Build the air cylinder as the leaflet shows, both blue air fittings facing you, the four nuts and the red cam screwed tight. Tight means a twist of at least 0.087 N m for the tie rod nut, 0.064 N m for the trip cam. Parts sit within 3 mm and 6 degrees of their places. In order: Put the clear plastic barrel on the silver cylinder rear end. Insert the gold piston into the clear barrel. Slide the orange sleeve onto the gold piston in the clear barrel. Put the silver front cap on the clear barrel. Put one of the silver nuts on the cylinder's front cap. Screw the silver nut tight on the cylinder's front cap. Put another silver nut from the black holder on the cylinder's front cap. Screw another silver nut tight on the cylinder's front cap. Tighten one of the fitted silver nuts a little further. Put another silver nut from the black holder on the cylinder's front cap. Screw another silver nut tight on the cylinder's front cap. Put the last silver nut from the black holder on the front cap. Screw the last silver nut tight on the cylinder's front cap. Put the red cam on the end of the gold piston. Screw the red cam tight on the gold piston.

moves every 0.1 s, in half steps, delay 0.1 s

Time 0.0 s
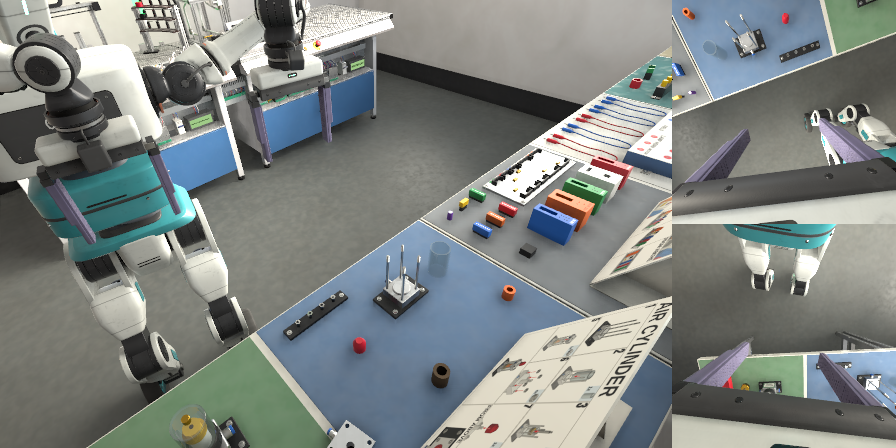C540 R404602374500600501587500548128e331528353 L472600428500600500412500452128e466544503

hold
B500500503
B501500509
B503500519
B504500529
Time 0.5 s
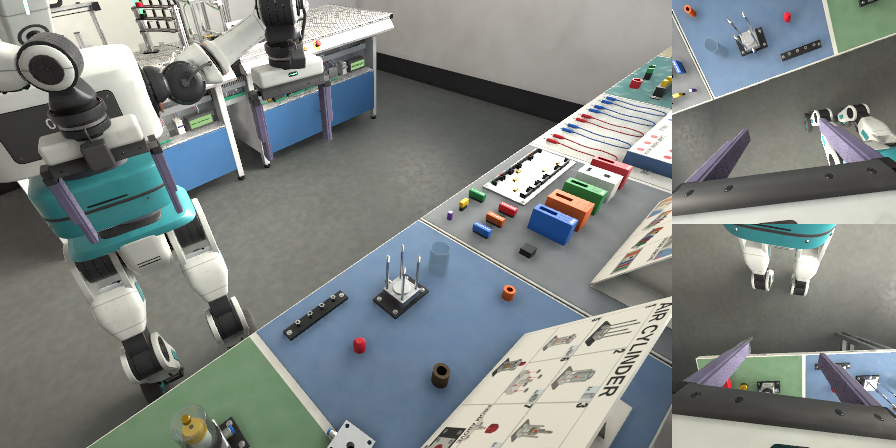C540 R405602375500600501587500550128e332528353 L472599430500600500413500451128e465544504

L501500502 B505500538
R501500502 B505500546
B506500553
R501500502 B508501560
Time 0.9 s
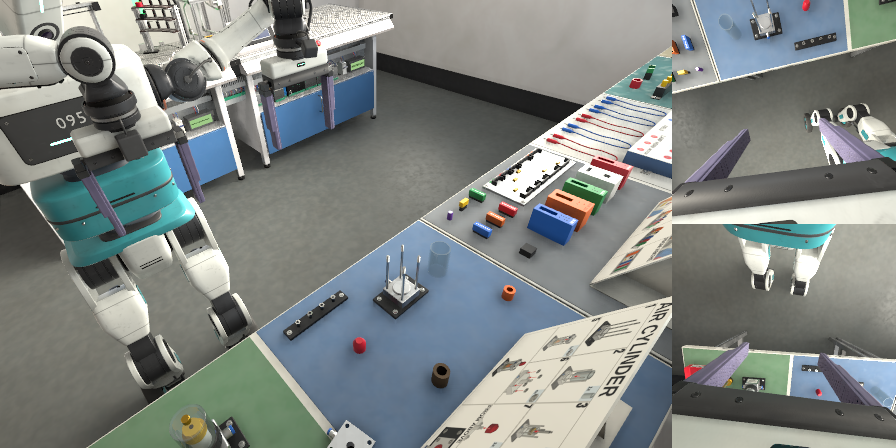C540 R414602380500600501581500559128e344528350 L474599441500600500419500442128e459545516

B509501566
L501502502 B509501571
B509500575
B509500578
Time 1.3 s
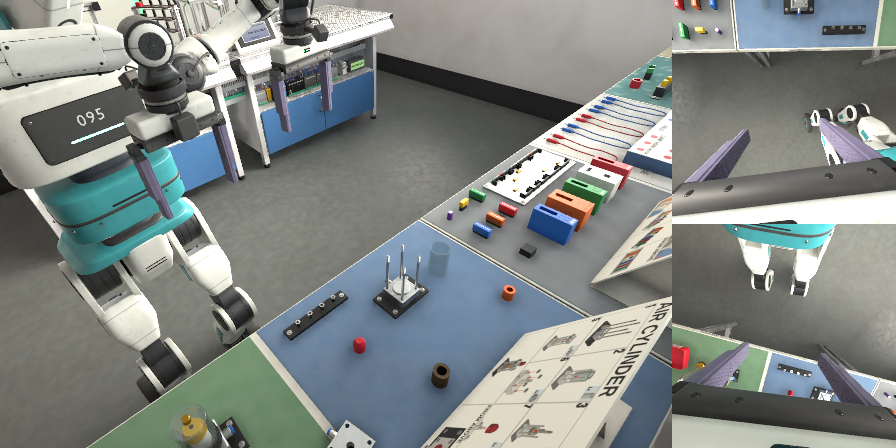C540 R430602394499600501565500576128e366528349 L475600468500600500434500425128e446545534

R500500500 B510501579
B510501579
B510501579
B510501577
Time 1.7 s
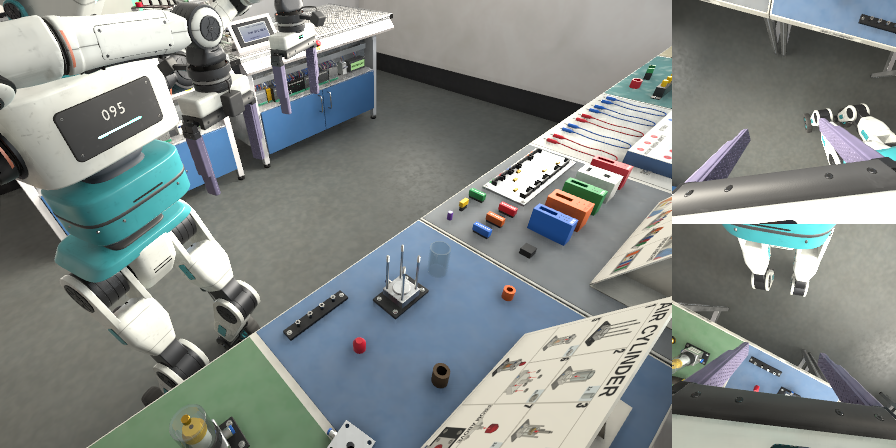C540 R442602410499600501548500588128e391528353 L470600492500600500452500413128e424545552

B509501574
B508500570
B508500565
B508500558
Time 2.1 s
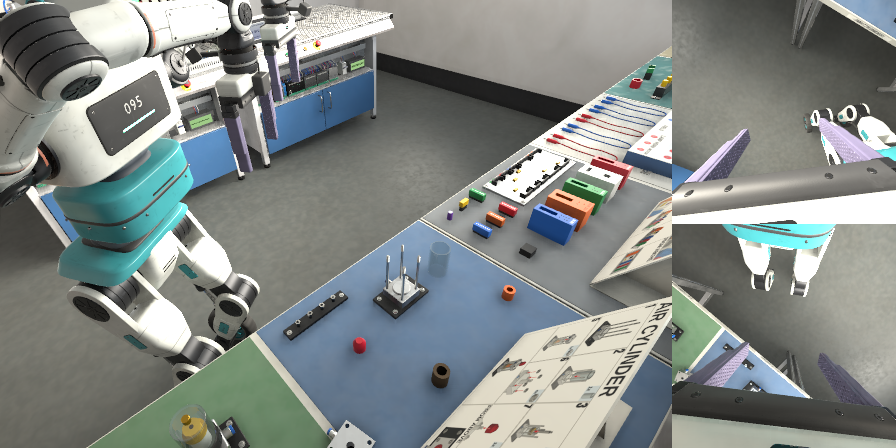C540 R450602432499600500524500597128e414528363 L457600518500600500475500403128e400545564

B507501551
B505501544
B504500536
L501498498 B503500526
